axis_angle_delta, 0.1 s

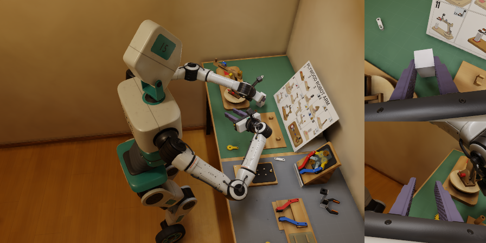R 448 -49 181, -9 90 -42, 99 10 0, 40. L 715 53 73, 64 19 -74, 29 -96 0, 35. Base. Camera -157 -921 1407, 22 59 -77, 91 -41 -5

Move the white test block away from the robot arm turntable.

right position: 0.0 0.0 0.0
left position: 0.0 0.0 1.6; gripper: 0.0
base: 0.0 0.0 0.0
